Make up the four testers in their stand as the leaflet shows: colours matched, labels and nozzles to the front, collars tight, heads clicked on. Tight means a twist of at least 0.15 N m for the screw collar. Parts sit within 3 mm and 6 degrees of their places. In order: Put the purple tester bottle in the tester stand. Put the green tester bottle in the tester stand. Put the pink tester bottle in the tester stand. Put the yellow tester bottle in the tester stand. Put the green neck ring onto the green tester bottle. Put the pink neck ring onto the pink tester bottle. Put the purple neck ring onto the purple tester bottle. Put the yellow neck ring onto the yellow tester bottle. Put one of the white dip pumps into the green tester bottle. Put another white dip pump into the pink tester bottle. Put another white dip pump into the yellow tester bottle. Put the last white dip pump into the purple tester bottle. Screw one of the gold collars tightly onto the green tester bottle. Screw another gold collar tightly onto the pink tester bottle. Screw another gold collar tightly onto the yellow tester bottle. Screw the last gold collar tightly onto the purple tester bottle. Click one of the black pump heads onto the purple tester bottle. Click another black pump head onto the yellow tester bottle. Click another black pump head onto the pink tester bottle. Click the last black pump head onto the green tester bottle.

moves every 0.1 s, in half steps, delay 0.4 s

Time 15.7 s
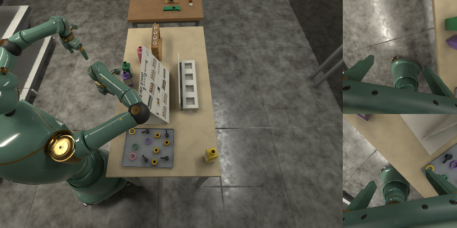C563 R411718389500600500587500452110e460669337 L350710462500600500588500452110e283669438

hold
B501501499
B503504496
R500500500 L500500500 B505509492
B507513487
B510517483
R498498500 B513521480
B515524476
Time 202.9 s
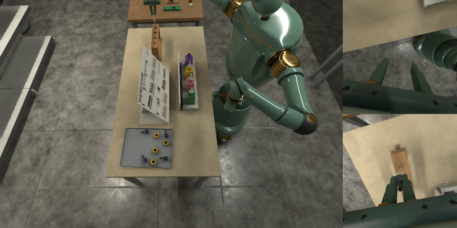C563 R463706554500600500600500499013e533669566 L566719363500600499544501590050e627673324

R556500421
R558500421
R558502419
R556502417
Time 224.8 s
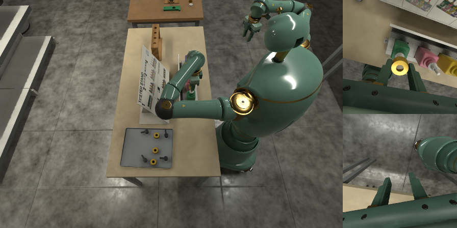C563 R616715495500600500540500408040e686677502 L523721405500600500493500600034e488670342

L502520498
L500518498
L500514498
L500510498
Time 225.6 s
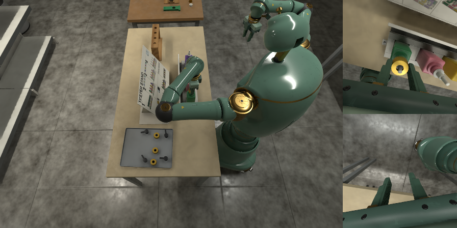C563 R616715495500600500540500408040e686677502 L523729405500600500492500600034e488675341

hold
hold
L500502500
L500504500
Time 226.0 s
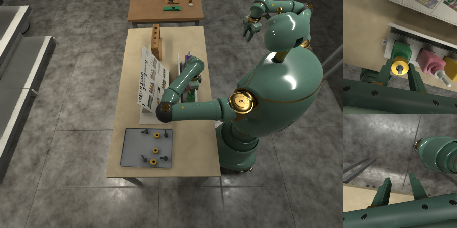C563 R616715495500600500540500408040e686677502 L523730405500600500493500600034e488676342

L502506500
L502508502
L500508502
L500506500
L500506498
L500506498
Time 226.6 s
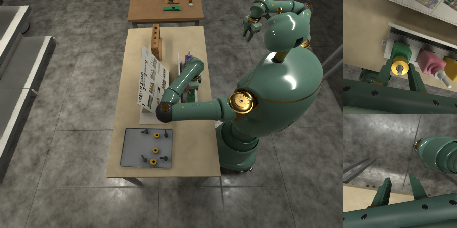C563 R616715495500600500540500408040e686677502 L523731405500600500493500600034e488676342

hold
hold
hold
hold
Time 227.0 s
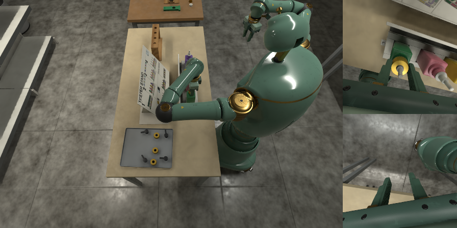C563 R616715495500600500540500408040e686677502 L523733406500600500493500600034e488677342

L500502500500510500500
L500502500500522500500
L500502500500540500500
L500502500500558500500
L500502500502568500500
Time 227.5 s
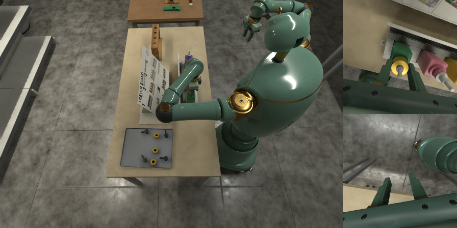C563 R616715495500600500540500408040e686677502 L523733406500600500494500600034e488677342

L500502500502572500500
L500502500500574500500
L500504500500574500500
L500504500500574500500
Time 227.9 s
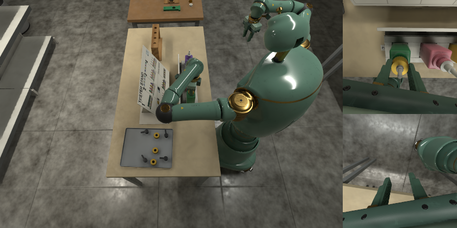C563 R616715495500600500540500408040e686677502 L523733406500600500528500596034e488679342

L502504500500576500500
L502504500500576500500e500526500
L502502498500576498500
L500502498500574498500
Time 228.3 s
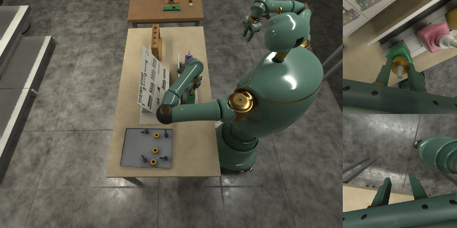C563 R616715495500600500540500408040e686677502 L523733405500600500575500567034e488682342

L502502498500574500500
L502502498500572500500
L502502500500566500500
L502502500500548498500
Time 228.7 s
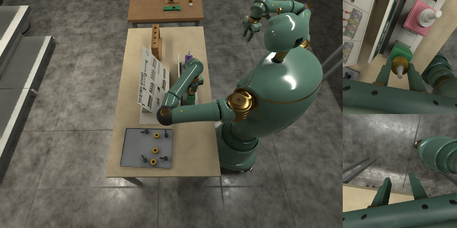C563 R616715495500600500540500408040e686677502 L523733405500600500599500516034e488686342

L502502500500530498500
L502502500500516500500
hold
hold
